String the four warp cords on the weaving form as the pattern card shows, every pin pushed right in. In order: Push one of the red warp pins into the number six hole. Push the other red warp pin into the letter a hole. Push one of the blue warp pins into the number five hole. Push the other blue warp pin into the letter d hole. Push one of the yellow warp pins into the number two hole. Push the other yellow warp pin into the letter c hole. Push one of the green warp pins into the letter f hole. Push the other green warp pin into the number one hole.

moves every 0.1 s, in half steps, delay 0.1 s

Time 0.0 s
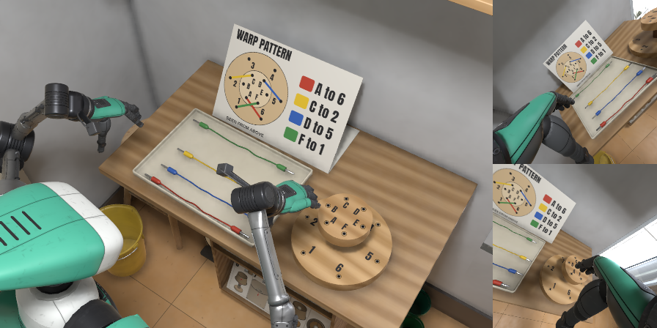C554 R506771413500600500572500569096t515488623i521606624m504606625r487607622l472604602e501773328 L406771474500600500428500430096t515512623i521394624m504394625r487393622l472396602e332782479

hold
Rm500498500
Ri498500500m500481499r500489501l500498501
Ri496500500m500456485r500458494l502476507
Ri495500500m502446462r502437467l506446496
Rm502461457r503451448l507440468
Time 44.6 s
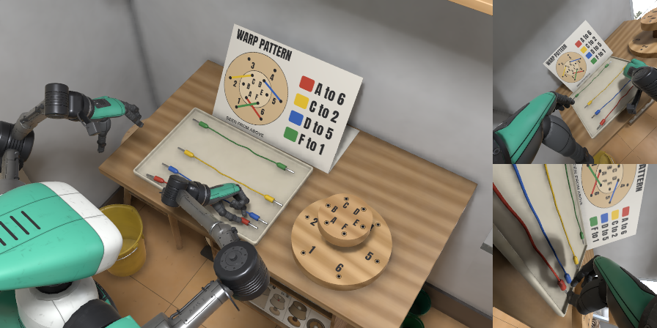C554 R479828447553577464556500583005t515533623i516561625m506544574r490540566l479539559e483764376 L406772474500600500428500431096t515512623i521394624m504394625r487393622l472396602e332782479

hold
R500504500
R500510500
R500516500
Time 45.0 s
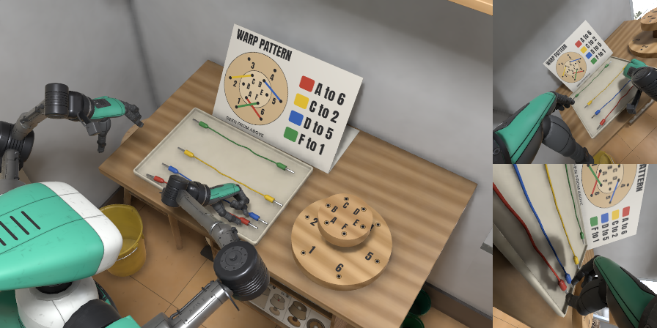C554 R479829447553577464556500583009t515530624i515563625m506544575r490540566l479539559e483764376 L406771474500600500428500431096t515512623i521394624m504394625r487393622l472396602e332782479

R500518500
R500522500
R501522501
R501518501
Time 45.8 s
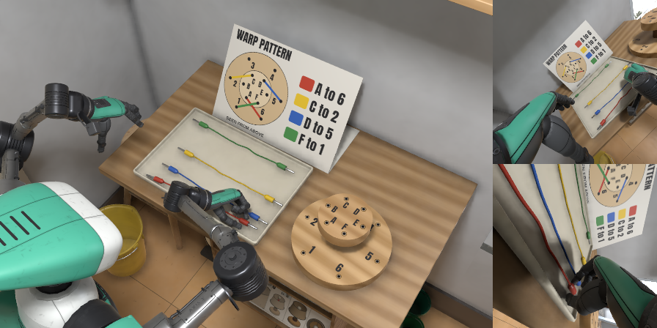C554 R479835448553577464556500583009t515530624i515563625m506544575r490540566l479539559e483767377 L406771474500600500428500431096t515512623i521394624m504394625r487393622l472396602e332782479

R503502500
R504502499i500501500
hold
hold
hold
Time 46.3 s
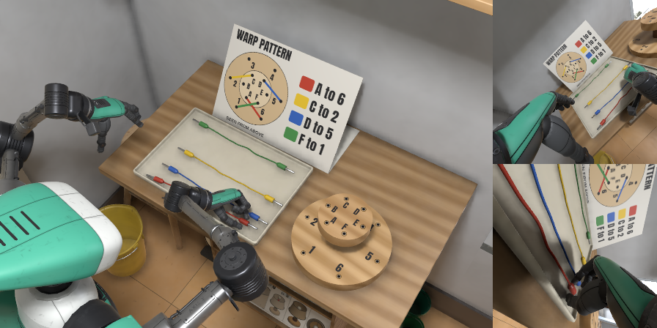C554 R479835448553577464556500583009t515530624i515563625m506544575r490540566l479539559e483767377 L406771474500600500428500431096t515512623i521394624m504394625r487393622l472396602e332782479

Rt500505500i500496500
hold
Ri501495500
Rt501504500i501494500
Rt501504499i501495499
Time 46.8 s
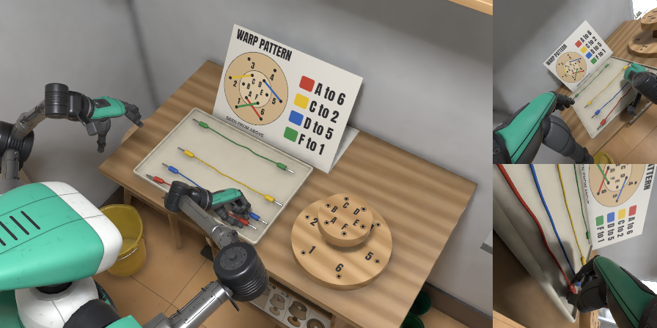C554 R479835448553577464556500583004t515533624i515561626m506544574r490540566l479539559e483767377 L406772474500600500428500431096t515512623i521394624m504394625r487393622l472396602e332782479

Rt501512496i502488495m500500497r500501498l500501498
Rt502519492i504480491r500500497l501500497
R500502497t502520492i504479491m500500497r500500497l501501497
R499496499m500500497r500500497l501501498
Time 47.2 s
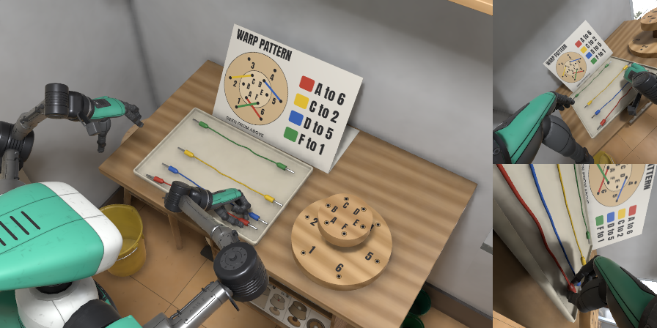C554 R479835448554577464556500583001t515535624i516560625m506544572r490540564l479539557e483767377 L406772474500600500428500431096t515512623i521394624m504394625r487393622l472396602e332782479

R499490499m500500497r500500497l500500498
R497482500t502516494i502482493m500500497r500500497l500500498
R497476500t501510497i500489496m500500497r500500497l500500498
R497476500t501508498i500491497m500500497r500501497l500501498
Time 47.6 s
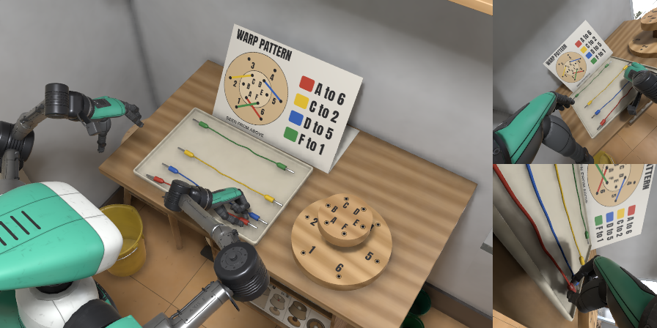C554 R479833448553577464556500583001t515536624i517559625m506544569r491540560l479540555e483766377 L406772474500600500428500431096t515512623i521394624m504394625r487393622l472396602e332782479

R497478500m500500497l500501498
R499482501m500500497r499501498l500501498
R499488501m500500497
R500494500
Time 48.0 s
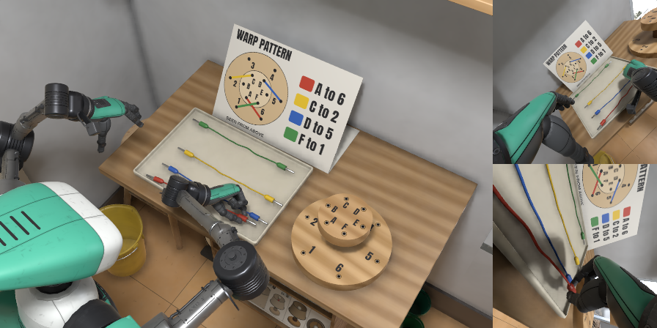C554 R479829448553577464556500583002t515534624i516559625m507544565r490541557l479541552e483764376 L406771474500600500428500431096t515512623i521394624m504394625r487393622l472396602e332782479

Rm500501499r500502499l500501499
hold
hold
R503498503503500503500t502512496i502489496
R507496505503498506500t502513496i502488496
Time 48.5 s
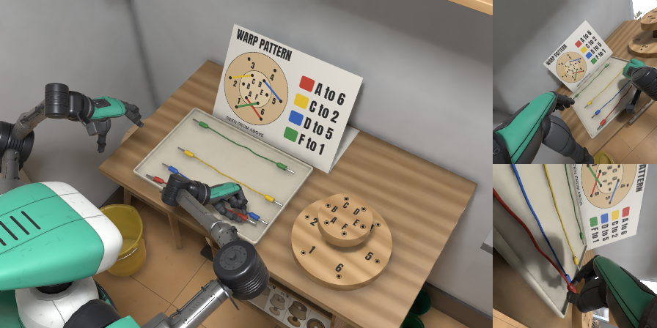C554 R479828448553577464556500583003t515534624i516559625m507545563r490543556l478542551e483764376 L406772474500600500428500431096t515512623i521394624m504394625r487393622l472396602e332782479

R511496506505494512500
R517496509508492515500
R521494511509492516500
R523492514509490519500
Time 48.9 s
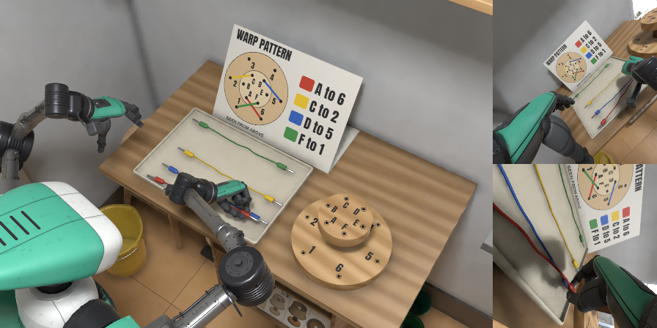C554 R481827450548583470552501585002t515535624i516559625m507545563r490543556l478542551e486764373 L406771474500600500428500431096t515512623i521394624m504394625r487393622l472396602e332782479

R523492514510490520500
R523492514512490522500
R525492513512490522500
R526494511510490520500
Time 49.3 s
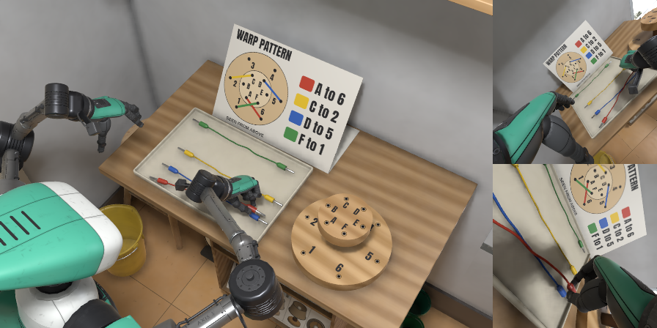C554 R486826454536591479546502589002t515535624i516559625m507545563r490543556l478542551e490764366 L406771474500600500428500431096t515512623i521394624m504394625r487393622l472396602e332782479

R525494513510490520500
R522494512512488522500
R521494511512488522500
R522494510510490520500t501514495i502486495
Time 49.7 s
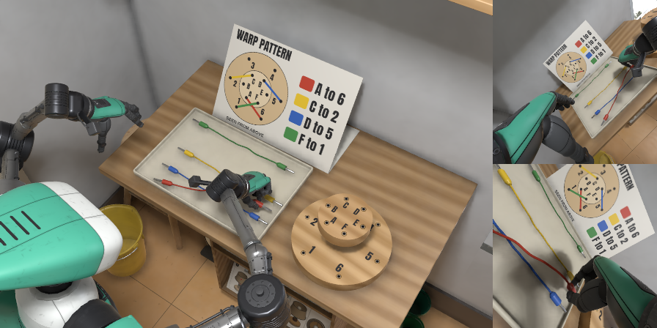C554 R490825457523597489538502592002t515535624i516559625m507545563r490543556l478542551e494767359 L406772474500600500428500431096t515512623i521394624m504394625r487393622l472396602e332782479

R521494511509492519500t501513496i502488496
R519496509509492516500
R514498506506494513500
R510498505505496509500
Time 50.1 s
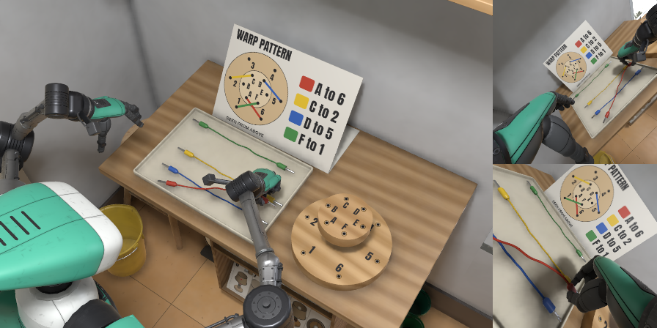C554 R494825459510599496532500595002t515535624i516559625m507545563r490543556l478542551e497770354 L406772474500600500428500431096t515512623i521394624m504394625r487393622l472396602e332782479

hold
R501498501
hold
hold
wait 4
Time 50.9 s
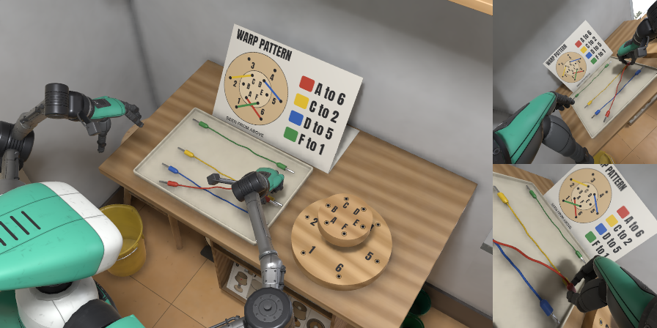C554 R495824460509600498531500595002t515535624i516559625m507545563r490543556l478542551e497770354 L406772474500600500428500431096t515512623i521394624m504394625r487393622l472396602e332782479

Li499500500m500504500
Li498500500m500524497r500516501l500505502
Li496500500m501550480r500543492l502529507
Li495500500m502554456r502561465l506557491
Lm502532458r503546448l507557463
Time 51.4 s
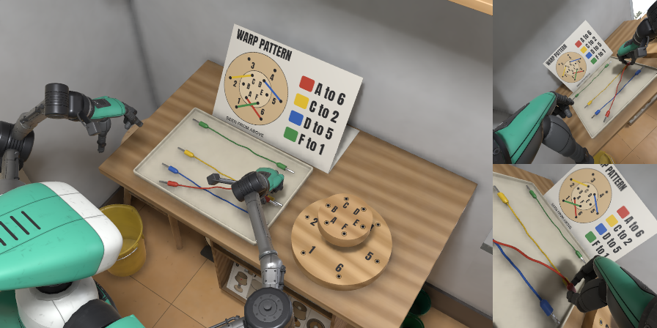C554 R495824460509600498531500595002t515535624i516559625m507545563r490543556l478542551e497770354 L406772474500600500428500431082t515512623i518395624m505436613r487427618l473417609e332782479

Lm501511475l504530455
Lr501503482l500506469
Lm500501495l500500491
Lt500499501i500502501r500499496l501500496
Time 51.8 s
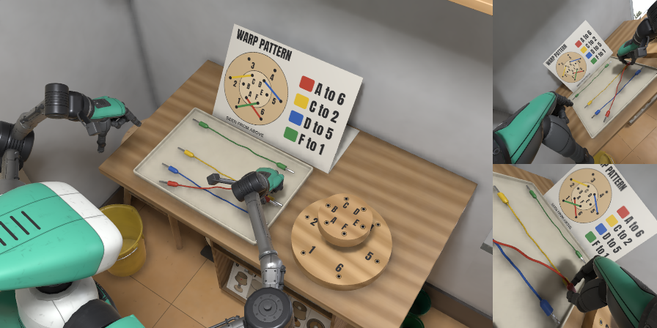C554 R495824460509600498531500595002t515535624i516559625m507545563r490543556l478542551e497770354 L406771474500600500428500430071t515512623i515396624m506457578r490461570l478461563e332782479

R500500500501500501500 L503506500501498501500t500495501i500503501
R499498499501500504500 L504514502504496504500t500494502i500504501e497496500
R497498497501502507500 L511526501505494509500t500493501i500505500e496490501
R497498497502502509500 L517536501508492512500t500494500i500505500e503486503
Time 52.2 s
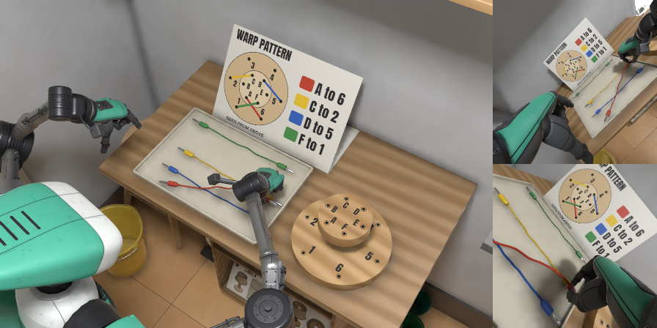C554 R495824460507600498531500595002t515535624i516559625m507545563r490543556l478542551e497771353 L407774474498600502429500429064t515507624i515401626m506457574r490460566l479461560e332782479

R497500494504502510500 L521546500509490513500t500490500i500504500e508486503
R499498493505502512500 L524552503511488515500i500506500e514486504
R497496494506502513500 L525554504512488516500t500493499i500510500e521486505
R497498494505502514500 L524558505510488518500t500499500i500504500e528488507
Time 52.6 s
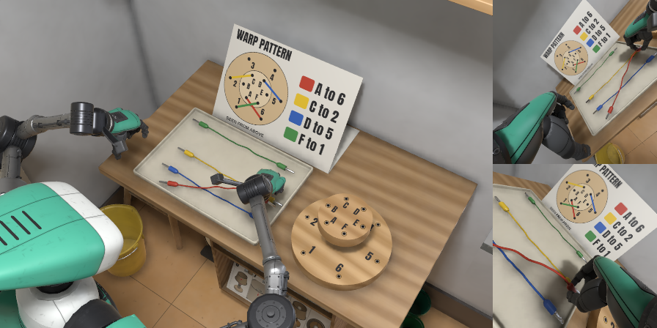C554 R494824459499600501533499595002t515535624i516559625m507545563r490543556l478542551e498772351 L411784475487599508435497424049t515497625i515408626m506457574r490460566l479461560e333779480

R496502493505502514500 L524558505510486518500t500483500i500518500m500500498r500500498l500500498e531484507
R496500496505502514500 L525558504512486516500t500497500i500503500m501500500r500500499l500500499e532478506
R496496496504502513500 L527556500512488516500t500495499i500505499m500500501e537470505
R497498494504502513500 L527556500512488516500t500495499i500505499m500500501r500500501l500500501e542470505
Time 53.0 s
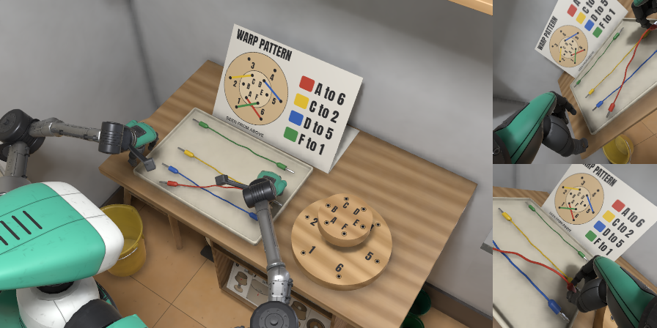C554 R493824458489599505534499594002t515535624i516559625m507545563r490543556l478542551e499774348 L416796476473595514444496418035t515488625i515419626m507457574r490460565l479461559e340776481

R496498496506502513500 L527554503512488516500t500490500i500512500e549470504
R496500496506502513500 L528556504510488518500t500490500i500511500e555472501
R497500494504502513500 L529556506510488518500t500490500i500506500e561476499
R499496496504502513500 L529556506512488516500t500497500i500505500e565478495
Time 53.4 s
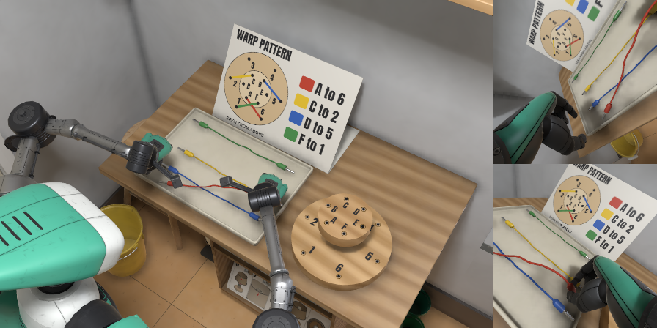C554 R492824457480597509536499593002t515535624i516559625m507545563r490543556l478542551e500776345 L421808477459590518452496412019t515478624i515431625m506457574r490460566l479461560e350770482

R496500493504502513500 L528558507512488516500t500497500e568488492
R497498494506502513500 L528556510512488516500t500499500i500501500e569492489
R497500494505500512500 L525554510511488515500t501486497i502513497m500500498r500500498l500500499e564496488
R497500494504500510500 L522548507509490513500t500497500i500501500m499500500r499500500l501500500
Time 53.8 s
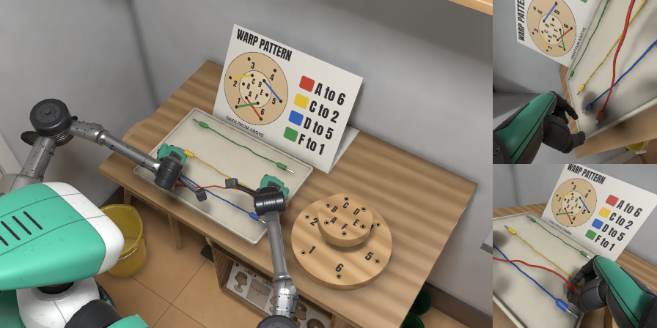C554 R491824456471595512537499593002t515535624i516559625m507545563r490543556l478542551e500778343 L427820479447582521461498408013t515474624i516434625m506457574r490460566l479461560e364766481

R496498496502502509500 L518534502507494510500t500492498i500508498m500500499r500500499l500500499e545502487
R497498497501502507500 L510524499507496507500t499505501i498494501m500500501r500500501l500500501
L504512499
R499502499501500501500 L501506499501498501500
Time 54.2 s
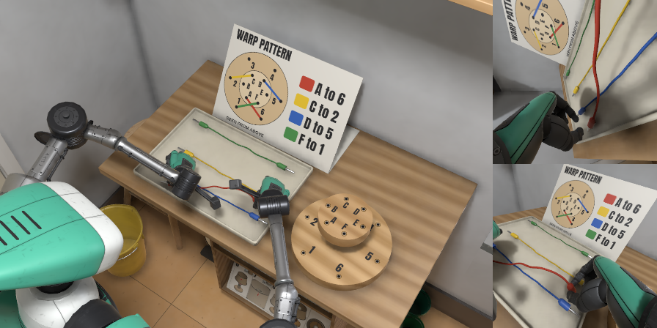C554 R490824455465593514538500593002t515535624i516559625m507545563r490543556l478542551e500778341 L430827479440577522466500406006t515469623i515438625m506457574r490460566l479461560e374767478

hold
hold
hold
hold
R499498499
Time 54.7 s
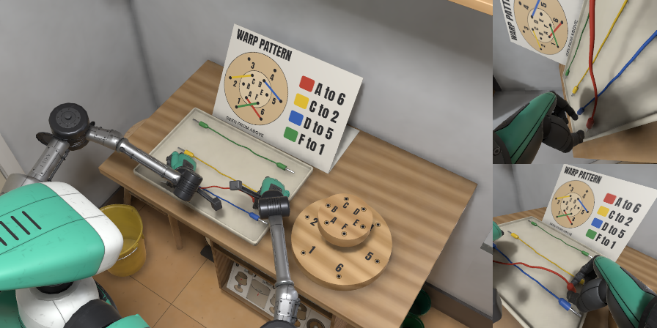C554 R490824455465593515538500593002t515535624i516559625m507545563r490543556l478542551e500779341 L430827479439576522466500406011t515472624i515435625m506456574r490460566l479461560e375767478

R499498499
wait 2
L499502499t500498500i500501500l500500499e501488499
L499504499t501494499i501505499m500500498r500500498l500500498
L499508499t500497500i500502500m500500499r500500499l501500500e503486497
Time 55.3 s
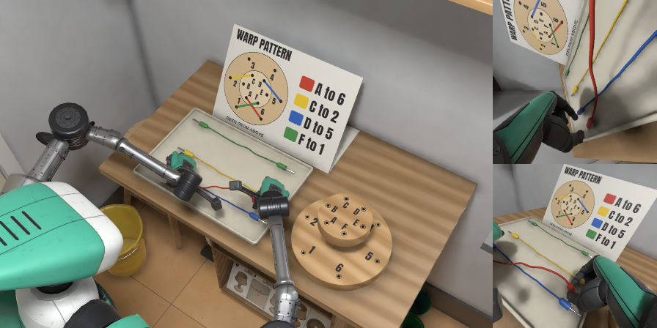C554 R490824455465593515538500593002t515535624i516559625m507545563r490543556l478542551e500779340 L430827479439576522466500406011t515472624i515435625m506456574r490460566l478461560e375766478

L499512499t501493499i501506499m500500498r500500498l501500499
L500514500t500502501i500498501m500500501r500500501l500500501e504490496
L500516500t500502500i500498500
L501512499t499504501i499497501l500500501e507488496
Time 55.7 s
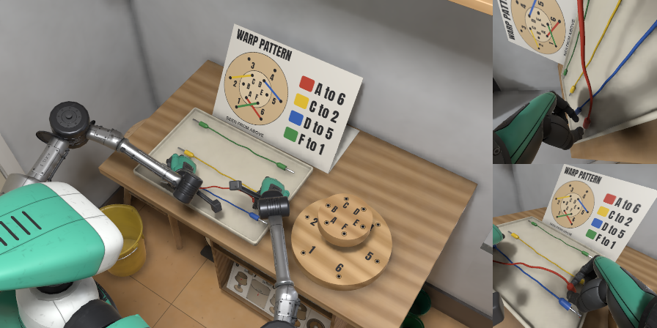C554 R490824455465593514538500593002t515535624i516559625m507545563r490543556l478542551e500779340 L430830479439576522466500406003t516466624i516440625m506457573r490460565l479461559e377765477

L501514499
L504512499e509490495
L504512499
L500510497e507492496
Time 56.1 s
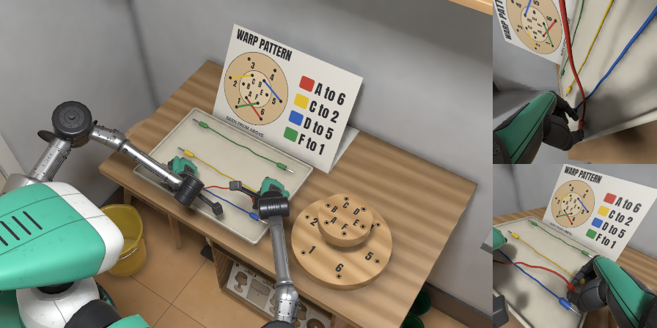C554 R490824455465593514538500593002t515535624i516559625m507545563r490543556l478542551e500779340 L431833479439576522466500406008t515470625i515437626m506456574r490460566l479461560e378763476

L496510498
hold
hold
hold
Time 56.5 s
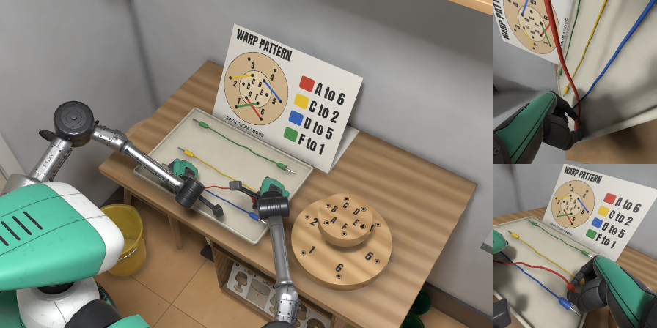C554 R490824455465593515538500593002t515535624i516559625m507545563r490543556l478542551e500779340 L431835479439576522466500406007t515469624i515437626m506456574r490460566l479461560e379762475

R499498499
L500500500
hold
Rt503513496
L499500499
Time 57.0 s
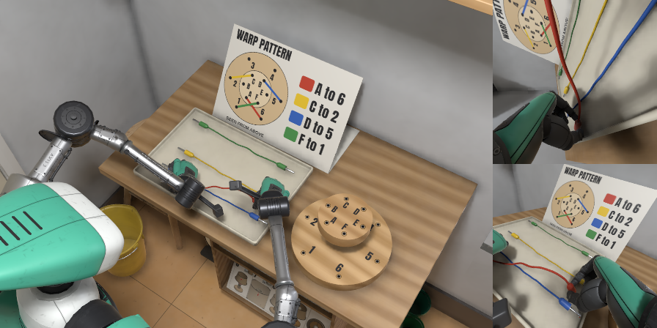C554 R490824455465593515538500593002t515535624i516559625m507545563r490543556l478542551e500779340 L431835479439576522466500406007t515469625i515437626m506456574r490460566l479461560e379762475

Lt500502500
hold
hold
Lt500498500i500504500
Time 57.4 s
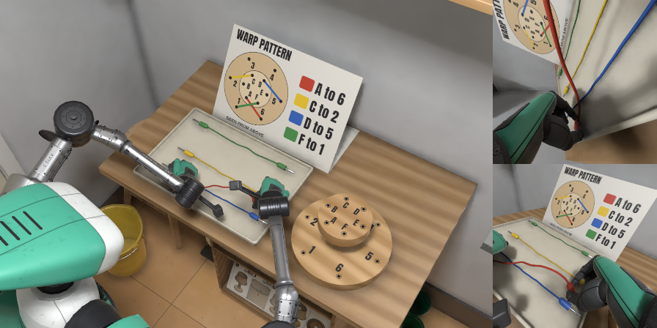C554 R490824455465593515538500593002t516535624i516559625m507545563r490543556l478542551e500779340 L431835479439576522466500406007t515469624i515437626m506456574r490460566l479461560e379762475

Lt501496500i501506500
Rt501513496 Lt500496500i501506500
Lt500499500i500503499
Lt501492498i502510497m500500499r500500499l500500499
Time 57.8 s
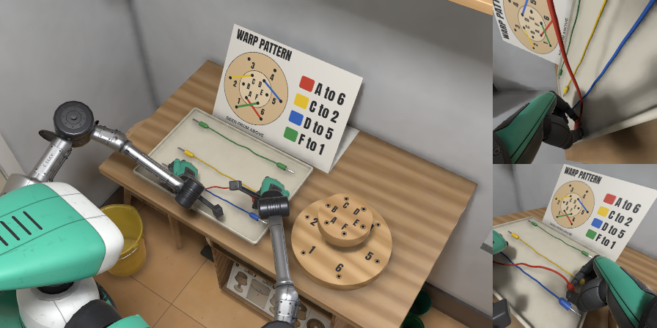C554 R490824455465593515538500593002t516535624i516559625m507545563r490543556l478542551e500779340 L431835479439576522466500406004t515467625i516440626m506456574r490460566l479461560e379762475

L500500500t502484494i503517493m500500497r500500497l501500497
Li503515495
Lt501491497i501509497m500500497r500500497l501499497
Lm500500497r500500497l501500497
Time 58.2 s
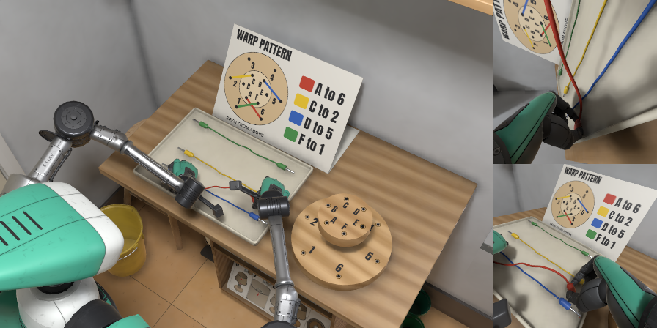C554 R490823455465593515538500593002t516535624i516559625m507545563r490543556l478542551e500779340 L430835479439576522466500406002t515466624i517442626m506456571r490460563l479461557e379762475

Lm500500497r500500497l500500498
Lm500500497r500500497l500500498
Rt500512496 Lm500500497r500499497l500500498
Lm500500497l500499498
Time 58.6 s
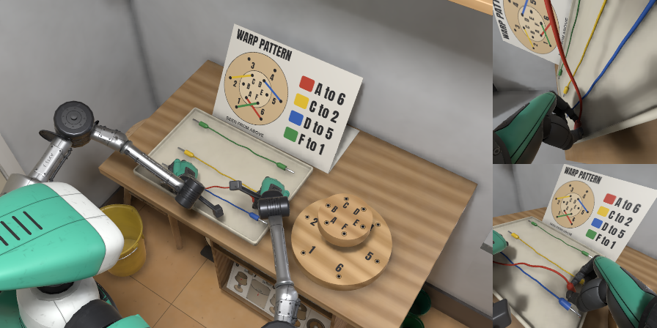C554 R490824455465593515538500593002t516535624i516559625m507545563r490543556l478542551e500779340 L431835479439576522466500406003t515467624i516442626m506456568r490460559l479460554e380762475

hold
Lm500500497r499499498l500499499
hold
hold
L500494500m500499499r500498499l500499499
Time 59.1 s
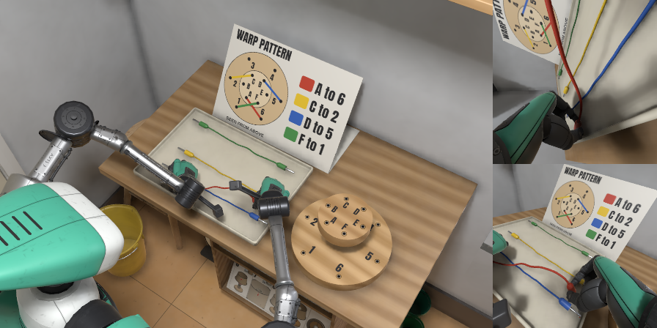C554 R490824455465593515538500593002t515535624i516560625m507545563r490543556l478542551e500779340 L431835479439576522466500406003t515467624i516442626m507456563r490459557l478459552e379762475

L503490500
L506482500
L506476500e500478494
L504474499e503470492
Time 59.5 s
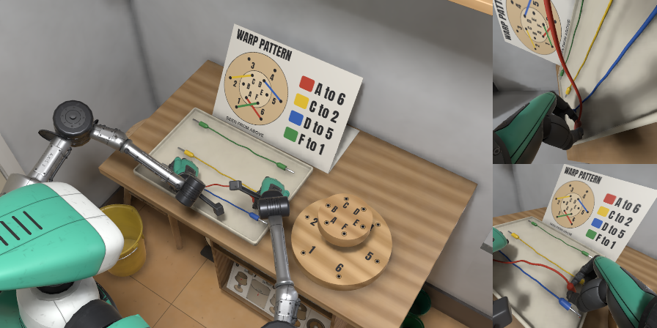C554 R490824455465593515538500593002t515535624i516560625m507545563r490543556l478542551e500779340 L431832479440577522466500406003t515467624i516442626m507455563r490457556l478458551e379762475

L503476497
L502484496e502484496
L501482499
hold
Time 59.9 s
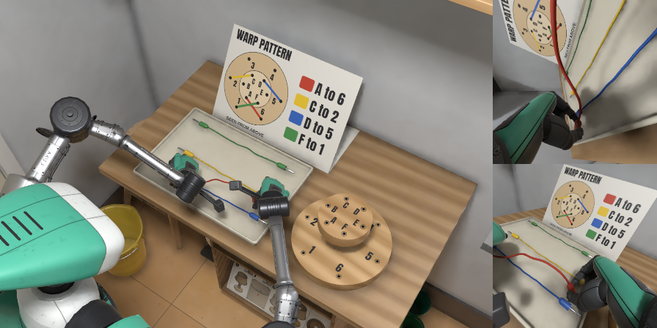C554 R490824455465593515538500593002t515535624i516560625m507545563r490543556l478542551e500779340 L432828479440577522466500406003t515467624i516442626m507455563r490457556l478458551e380757474

hold
hold
hold
hold
hold
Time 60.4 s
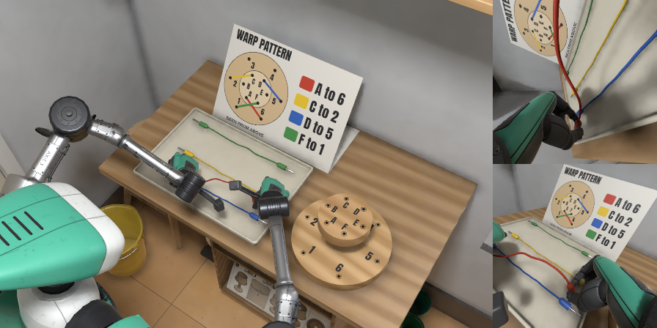C554 R490824455465593515538500593002t515535624i516560625m507545563r490543556l478542551e500779340 L432827479439576522466500406003t515467624i516442626m507455563r490457556l478458551e380756474

R499494496500502500500 L503494497497502497500t502489497i502511496
R500486492501504501500 L506486495493504493500t502488497i502512496
R502478485503508503500 L509478492489506488500t502488496
R504472478504510504500 L513472488487506485500
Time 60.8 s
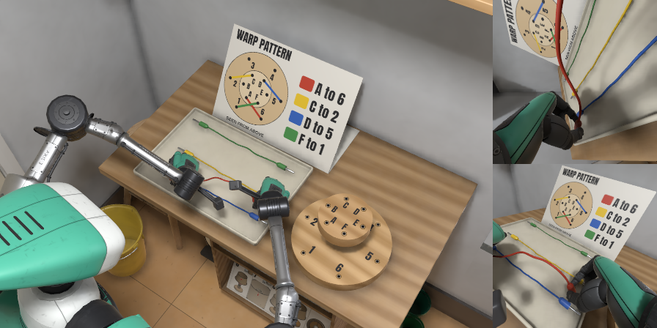C554 R490822454465592516540499592002t515535624i516560625m507545563r490543556l478542551e501779339 L433826478443579521464498407003t515467624i516442626m507455563r490457556l478458551e378755474

R508466474507512505500 L519464485485508481500
R513464470507514505500 L522460483483510478500
R513464467507514507500 L525462480480510478500
R512468465507514507500 L528464480480510478500
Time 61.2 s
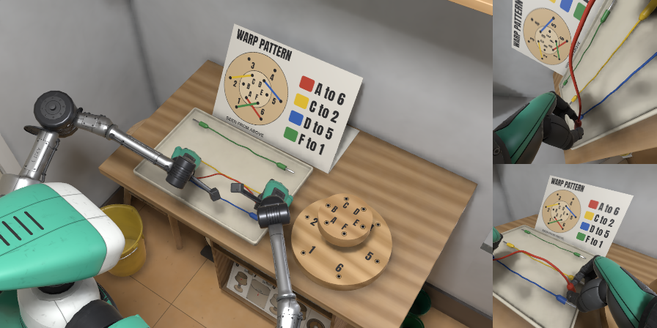C554 R492815448464590524548497587002t515535624i516559625m507545563r490543556l478542551e501777332 L438819475456589514458493410003t516466624i516442626m507455563r490457556l478458551e372753476

R512474465505514506500 L529466479480510478500e476490503
R513478467505514506500 L531466478481510476500
R515482465507514507500 L532466476481510476500
R516494464507514507500 L532472476481510479500
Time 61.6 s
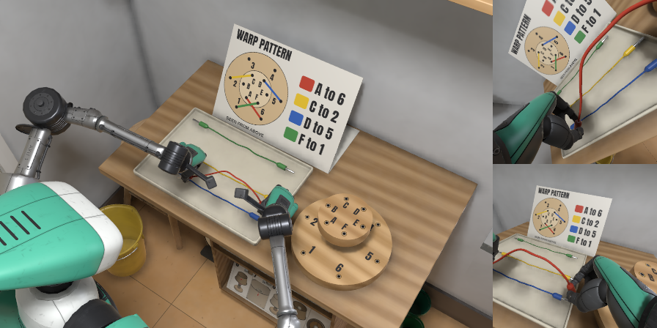C554 R495809442462587532558495582002t515535624i516559625m507545563r490543556l478542551e501775322 L445812469472596504450488414003t516466624i516442626m507455563r490457556l478458551e367751477

R519494464505516506500 L537470478481510479500
R520494463505516506500 L538470476480510478500t501488497
R519494461505514506500 L541470474481510476500
R519496461507514507500 L544470471481510476500t501487496i502514495
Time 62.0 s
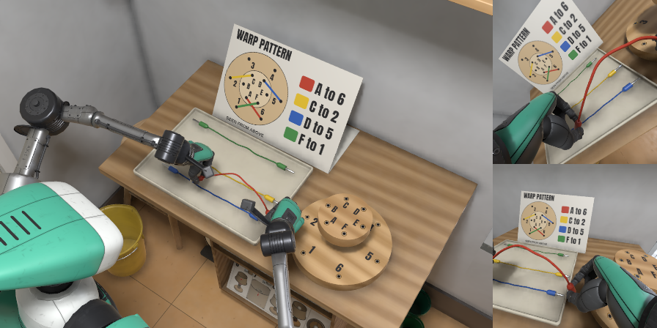C554 R499808434462584540567494574002t515535624i516559625m507545563r490543556l478542551e499776312 L453806464487599491441485420003t515466624i516442626m507455563r490457556l478458551e364753478

R520496460507514507500 L548472470480510478500t501488496i502512495
R525496459505514506500 L550472471480510478500t501487496i502514495e508504500
R523496460505514506500 L552474472481510476500t502484495i503516494
R523496460505514506500 L554476470481510476500t502481493i503519492
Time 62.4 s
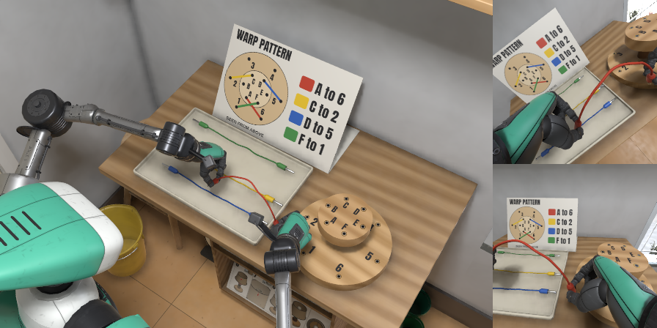C554 R504807426463580548575494566002t515535624i516559625m507545563r490543556l478542551e496776303 L464800457502598478433485427003t515466624i516442625m507455563r490457556l478458551e365754478

R525496456505514506500 L555476469481510476500t502479492i504522491
R528500453507514507500 L555476469480510478500t503476490i505524489
R529498455508514506500 L558474469480510478500t503474489i505526487e521510497
R531496456505516506500 L560474468481510476500
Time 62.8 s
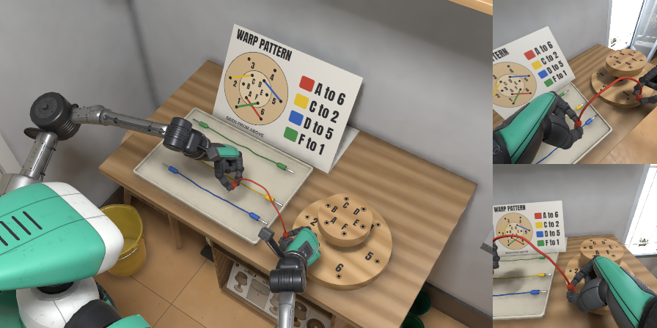C554 R509806417465575556581495558002t515535624i516559625m507545563r490543556l478542551e492776293 L477794450515592464426486435002t515465624i516442625m507455563r490457556l478458551e369757478

R529496460505514506500 L555476469483508478500
R524498467504510504500 L548482470485508481500
R518500473503508503500 L538486476489506485500
R512502478503506503500 L526490484492504491500
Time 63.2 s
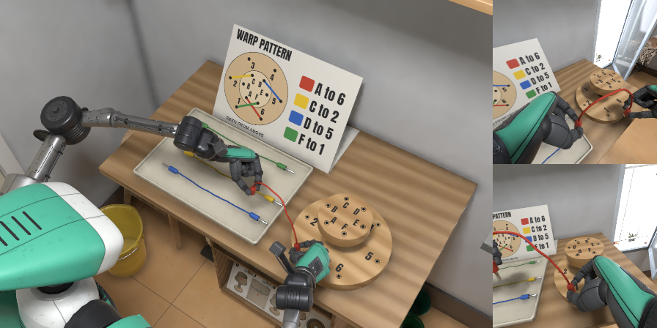C554 R515806409468572561587496550002t515535624i516559625m507545563r490543556l478542551e487776286 L489790443525585452420490441002t515465624i517442625m507455563r490457556l478458551e375760477

L513494491t503477491i504523490
L503498497497500497500t502486495i502515494
R500500500 L500500500t501489496i502512496
hold
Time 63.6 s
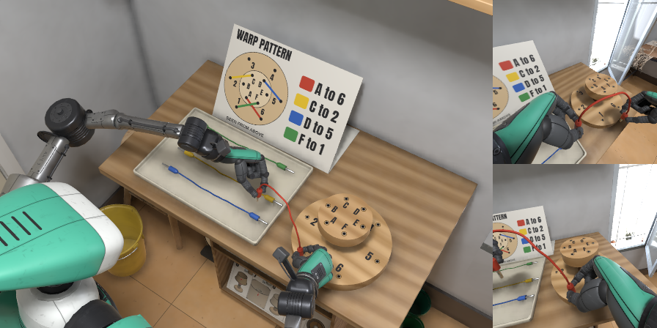C554 R516806407468571563588496548002t515535624i516559625m507545563r490543556l478542551e485775283 L491789441527582450419491442002t515466624i516442625m507455563r490457556l478458551e377761476

hold
R504500496500502500500 L507498496
R510502493501504501500 L517494492500500497500
R519504491501504501500 L529492490500502497500
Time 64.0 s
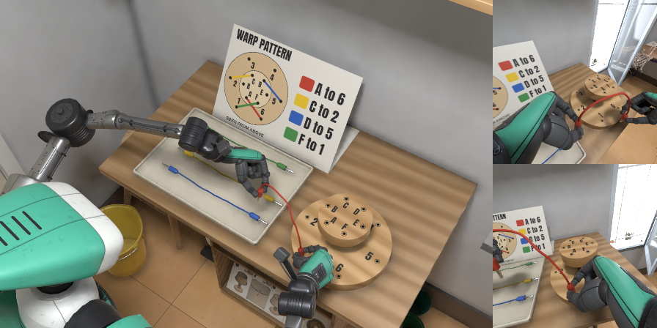C554 R517806407469571563588497547002t515535624i516559625m507545563r490543556l478542551e485775283 L493788441527582449419491442003t515466624i516441625m507455563r490457556l478458551e378761476

R525506489503506503500 L536492486499504496500
R529506487504506502500 L545492484497504494500e536496481
R532508487504508502500 L551490481497504494500
R532508487504508502500 L554490479499504493500t502487496i502514495
